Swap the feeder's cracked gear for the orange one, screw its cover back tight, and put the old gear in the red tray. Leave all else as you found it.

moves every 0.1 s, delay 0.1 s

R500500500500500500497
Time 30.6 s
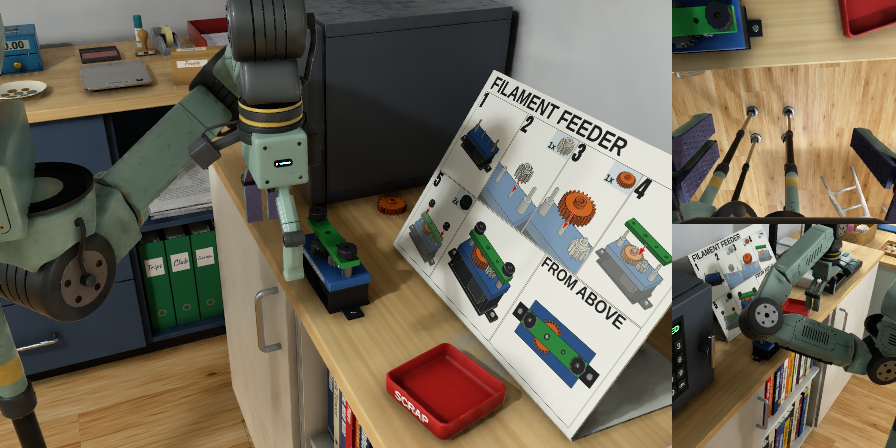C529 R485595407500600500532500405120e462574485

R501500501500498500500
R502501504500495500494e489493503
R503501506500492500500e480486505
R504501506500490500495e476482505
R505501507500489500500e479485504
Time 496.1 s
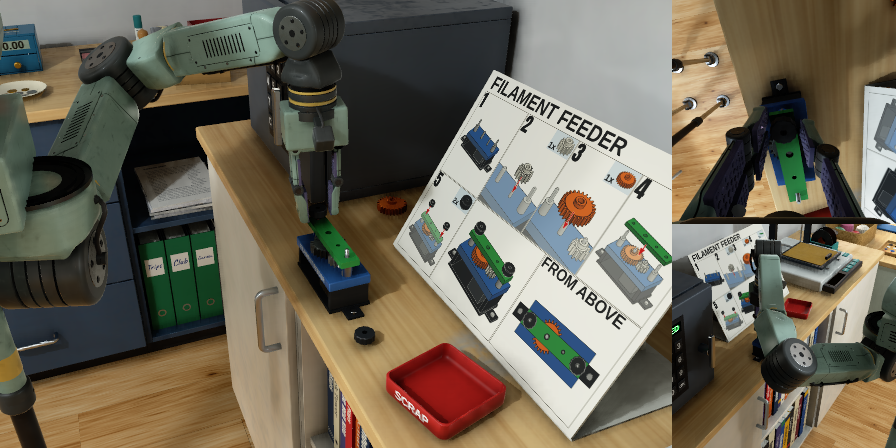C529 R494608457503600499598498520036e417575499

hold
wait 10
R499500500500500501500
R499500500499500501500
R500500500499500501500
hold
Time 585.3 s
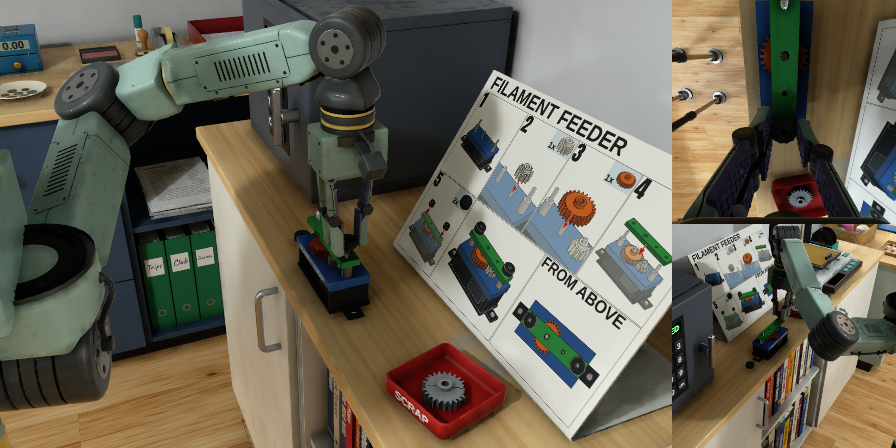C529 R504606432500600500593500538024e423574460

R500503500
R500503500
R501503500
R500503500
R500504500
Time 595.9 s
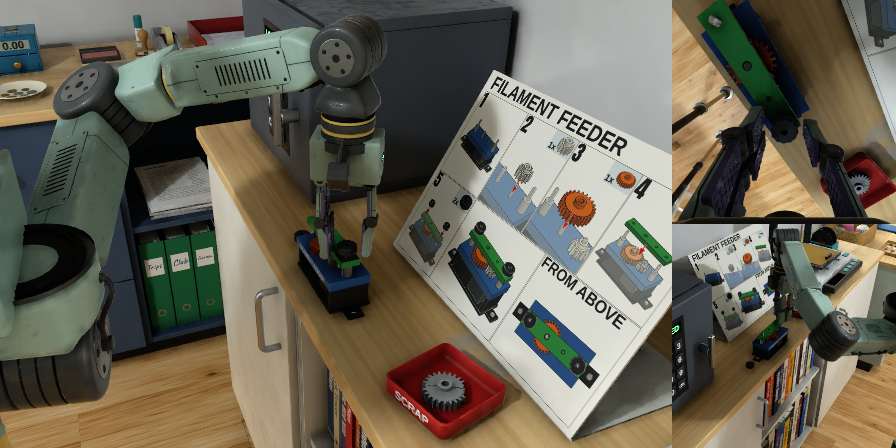C529 R504608432500600500599500484038e423573460

Re510521508
Re516530510
Re518531509
Re515524506
hold
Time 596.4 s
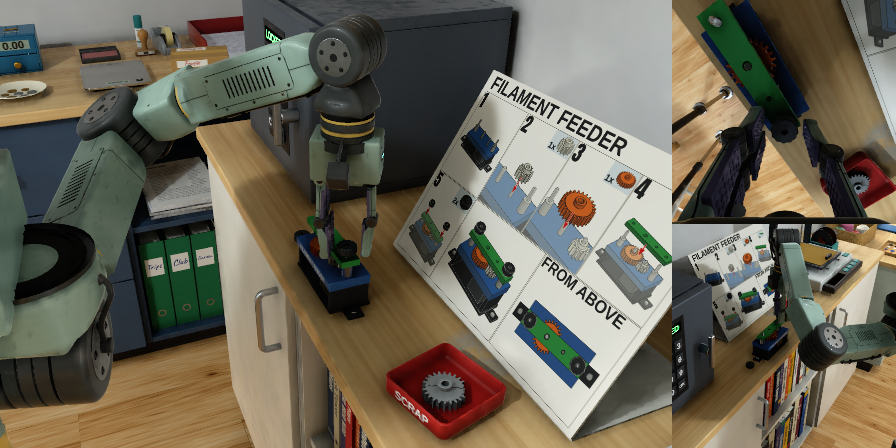C529 R504608432500600500599500484038e428585463

hold
hold
R500500500500497500500
R500500500500489500500
R500500500500482500500
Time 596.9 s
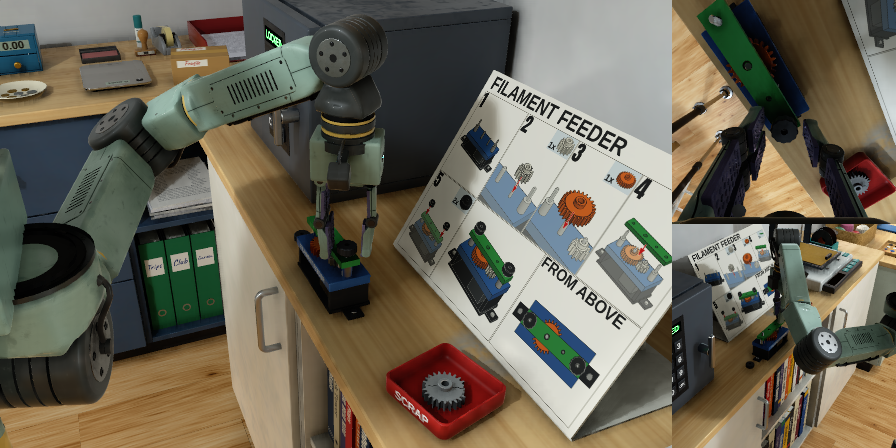C529 R504608432500600500599500486038e430587464

R500500500500478500500
R500500500500478500500
R500500500500479500500
R500500500500480500500
R500500500500479500500
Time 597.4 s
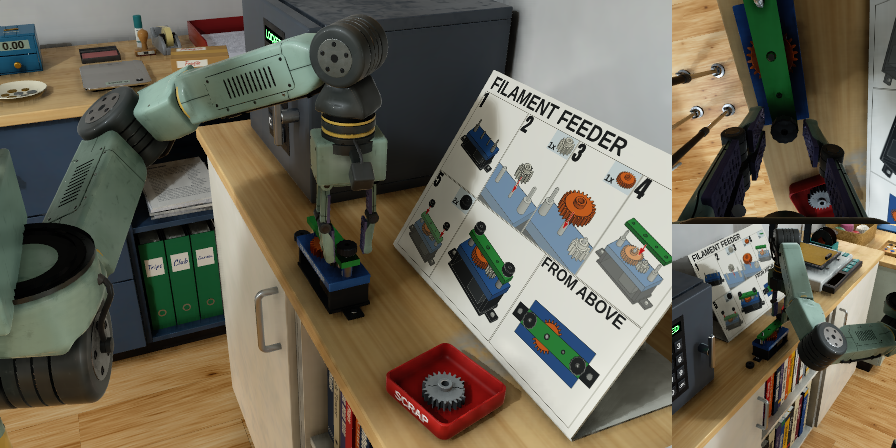C529 R504608432499600500597500524038e427582463

R500500500500479500500
R500500500500483500500
R500499500500491500500
hold
hold
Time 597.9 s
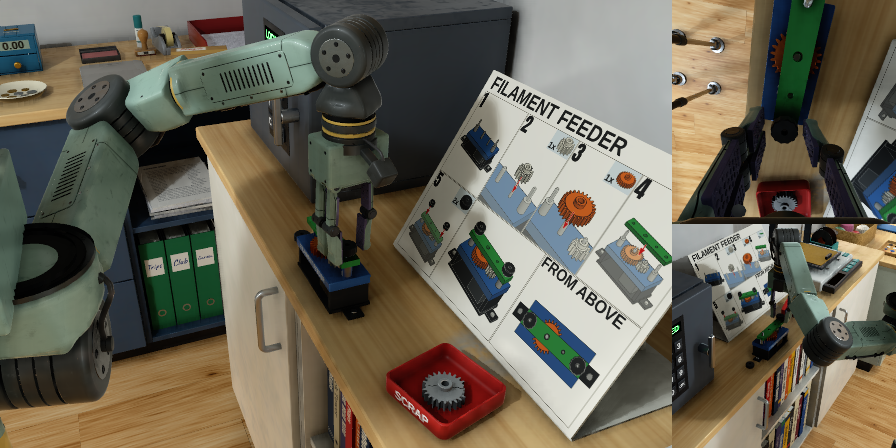C529 R504608432499600500585501553038e425578461

hold
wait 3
R500500500500500500462
hold
hold
hold
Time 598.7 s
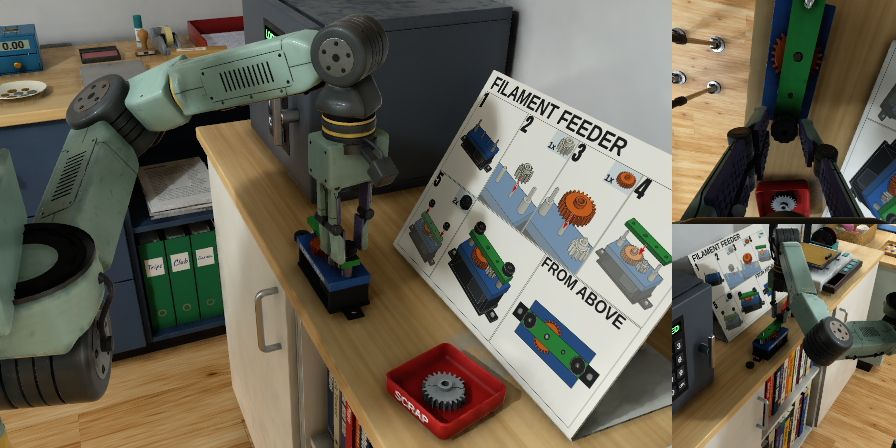C529 R504608432499600500585501553026e425578461

hold
hold
hold
hold
hold
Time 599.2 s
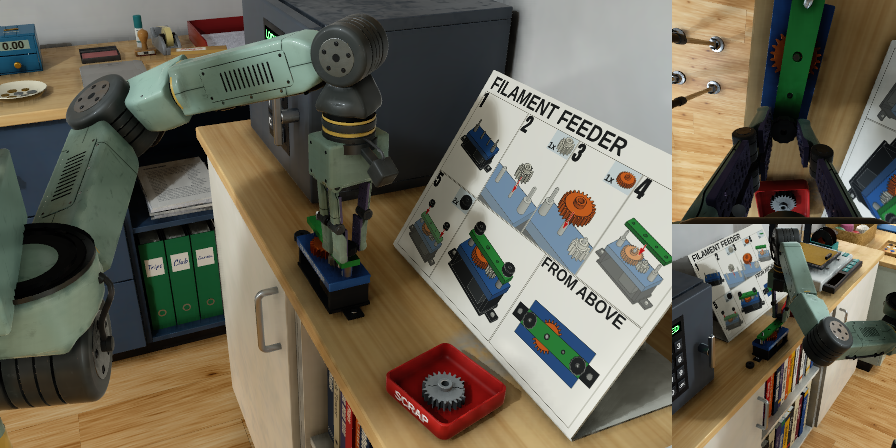C529 R504608432499600500585500553024e425578461

hold
R500500500
hold
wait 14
R500500500500506499500
R500500500500520499500
